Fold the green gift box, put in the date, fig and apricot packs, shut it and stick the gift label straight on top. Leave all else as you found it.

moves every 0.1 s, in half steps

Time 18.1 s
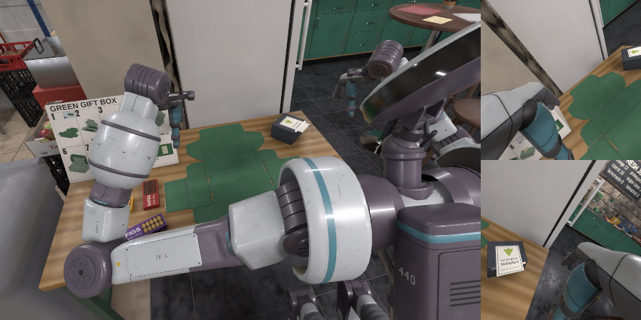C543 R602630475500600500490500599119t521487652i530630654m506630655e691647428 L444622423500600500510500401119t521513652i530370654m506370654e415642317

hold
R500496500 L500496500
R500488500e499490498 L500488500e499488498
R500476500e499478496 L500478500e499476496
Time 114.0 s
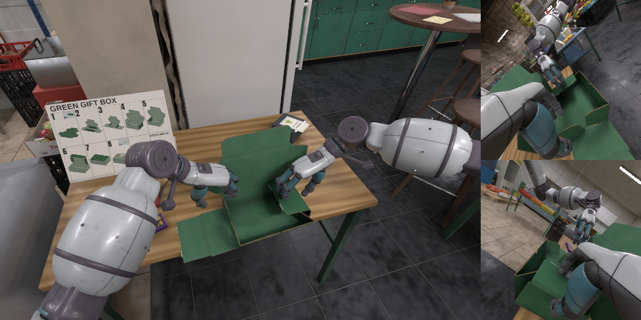C543 R541655381475597494408475471056t522519653i530597655m506595654e665591331 L479640364502599514409507460056t521480653i530404655m506404655e424616245

Ri499498500 L482470505469496487500
L489486505
Rm499508504
hold
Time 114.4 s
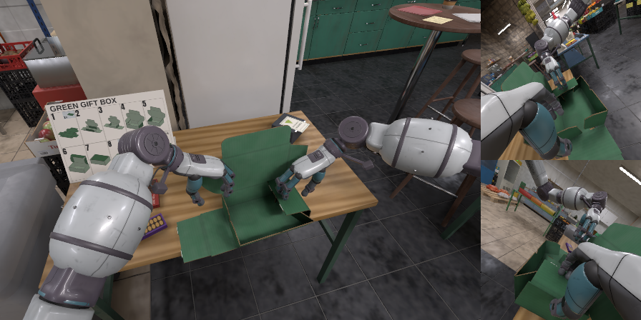C543 R541655381475597494408474471056t522519653i530596655m506596654e665591331 L477637364506600504410507458056t521480653i530404655m506404655e424613251

L498502504
Rm499509504
hold
hold
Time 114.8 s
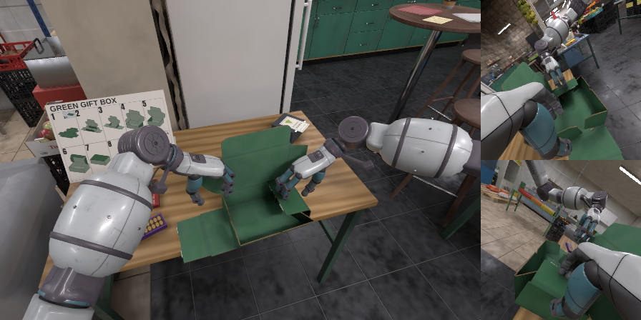C543 R541655381475597494408474471056t522519653i529596655m506596654e665591331 L477636364506600504410507458056t521480653i530404655m506404655e424613251

L497502502
hold
hold
Ri501498500
L498506504499500498500i500499500m500499500
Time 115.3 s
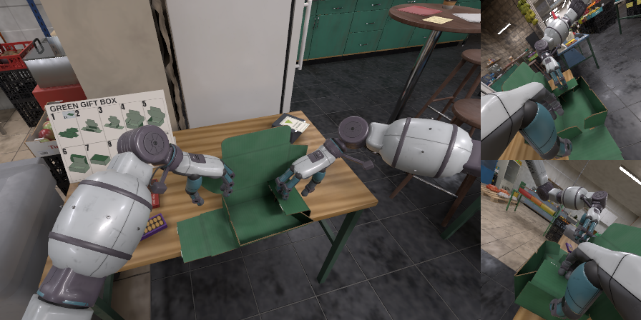C543 R541655381475597494408474471056t522519653i530596655m506596654e665591331 L477636364506600504410507458056t521480653i530404655m506404655e424613251

L496508501495492489500t500504500i500495500m500495500
Ri500499500 L494510494491484480500t500508500i500492500m500492500
L491510490489480473500t500510500i500490500m500490500
Rm499509503 L491510490490478471500t500511500i500490500m500490500
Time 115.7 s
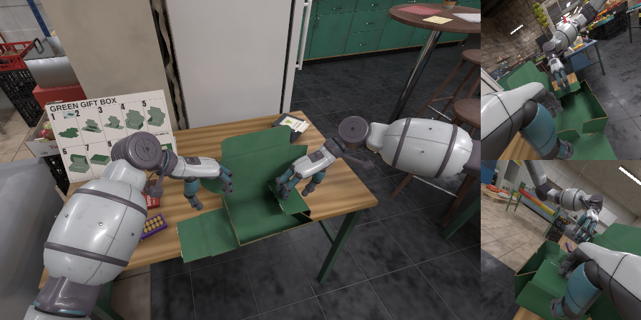C543 R541655381475597494408474471056t522519653i530596655m506596655e666591331 L477637362518598500415515449071t521487653i530396655m505396655e424616247

L492512488488478472500t500511500i500490500m500489500
L495512489488478472500t500511500i500489500m500489500
L493508490490478471500t500511500i500489500m500489500
L494508492490478471500t500511500i500489500m500490500
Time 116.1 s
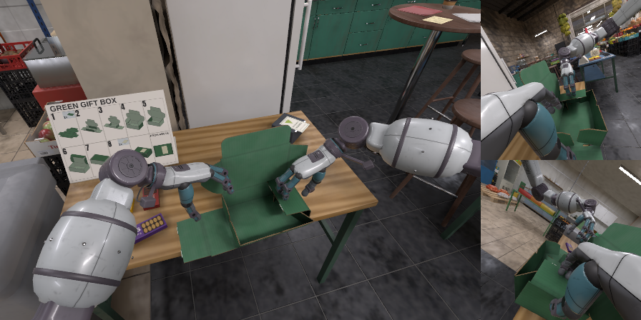C543 R541655381475597493408474471056t522519653i530596655m506597654e666591331 L477638359538593497429527435099t521502653i530382655m505382655e425621239

L496508491490478471500t500511499i500491499m500490499
L499508491490478471500t500508498i500493498m500491499
L497506492489478469500
L497504492489478469500
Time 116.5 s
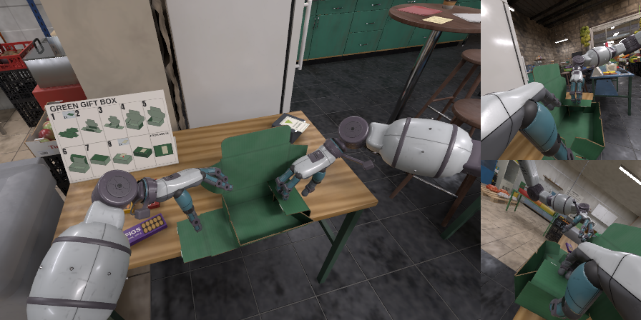C543 R541655381475597493408474471056t522519653i530596655m506597654e665591331 L478638357557582498447535423119t521513652i530375655m505370654e427626231

L497504492488478472500
L500504493488478472500
L502504496490480471500t501501500
Ri499499500 L505510497491480470500t500501500
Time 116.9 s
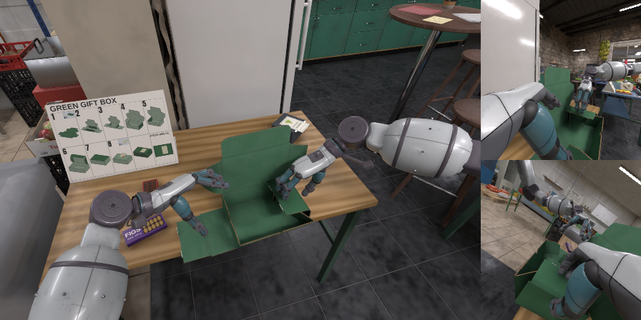C543 R541655381475597493408474471056t522519653i530596655m506597654e665591331 L478637355572569502467537413119t521514652i530375655m505370654e430632223

L506514498490480468500
L509518499490480468500
L513520501492482467500
L516524502492482467500
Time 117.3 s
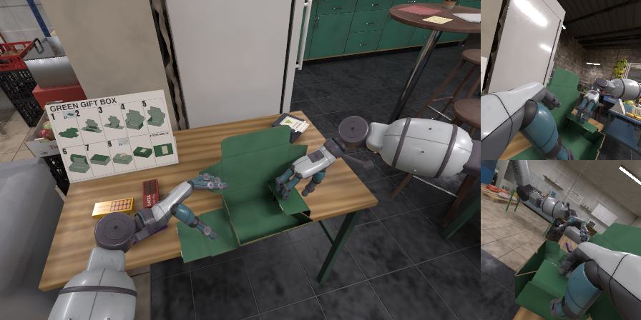C543 R541655381475597493408474471056t522519653i530596655m506597654e665591331 L481639354585551509488537408119t521514652i530375655m505370654e437639216

Ri500499500 L517526503492482467500
L517524503494482466500
L517524503494484466500
L518522502492484467500
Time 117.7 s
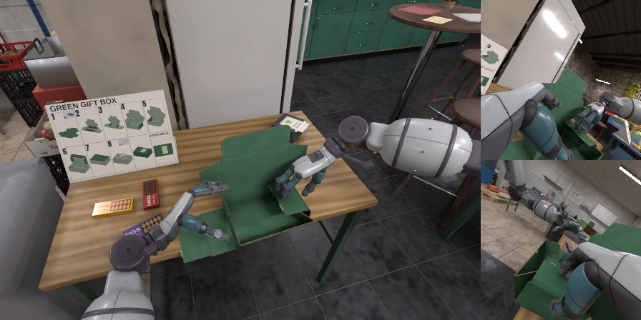C543 R541655381475597493408474471056t522519653i530596655m506597654e665591331 L485642355594530518508533406119t521514652i530375655m505370654e448647210

L517522503493484468500
L515520504494484470500
L508516504495488479500
hold
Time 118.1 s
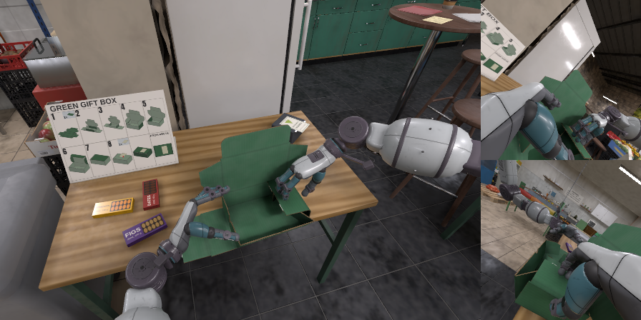C543 R541655381475597493408474471056t522519653i530596655m506597654e665591331 L488645355595512527523526406119t521514652i530375655m505370654e459653205

hold
Rm500508504
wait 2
Rm499508503 Lt501510496
Lt502521490
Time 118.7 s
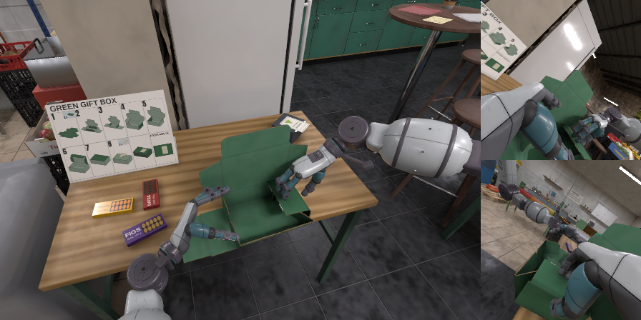C543 R541655381475597494408474471056t522519653i530596655m506597655e665591331 L488645355595512528524526406119t521517651i530375655m505370654e459653205

Lt503522489
hold
Lt501506497
hold
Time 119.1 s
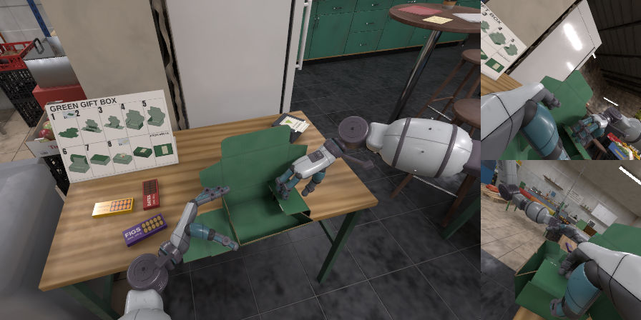C543 R541655381475597494408474471056t522519653i530596655m506597654e665591331 L488645355595512528524526406119t524538640i530375655m505370654e459653205

Rm499507503
hold
hold
L507530507
L515556512
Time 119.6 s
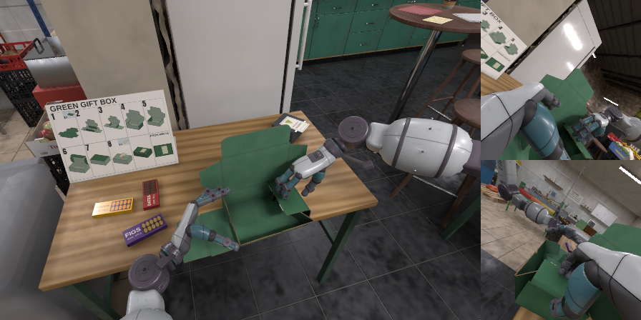C543 R541655381475597494408475471056t522519653i530596655m506596654e665591331 L489648356595512528524526406119t524537641i530375655m505370654e460653206

L518570512
L513564513
Ri501500499 L506552508
L501538504
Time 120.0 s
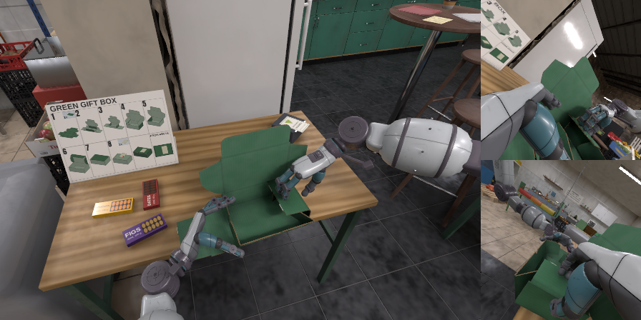C543 R541655381475597494408474471056t522519653i530596654m506597654e665591331 L492659357595512528524526406119t524537641i530375655m505370654e467657208

L498520504
Ri500500501 Lm500500501
Lm498501501
Rm499507504 Lm497502502
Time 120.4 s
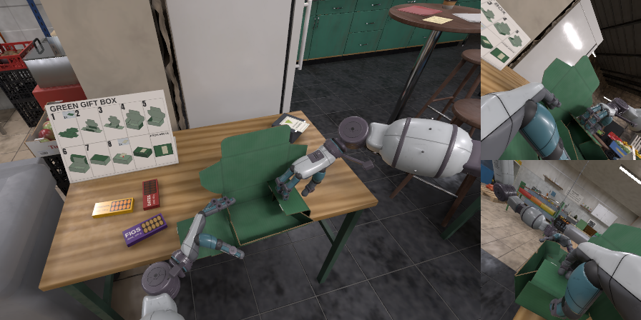C543 R541655381475597494408475471056t522519653i530596655m506597654e665591331 L492661357595512528524527407119t524537641i530375655m507369655e468657209

Ri499500500 Lm495503501
Lm494504501
L499508503497498499500m494504500
Rm499507503 L506508506497488499500m494505499
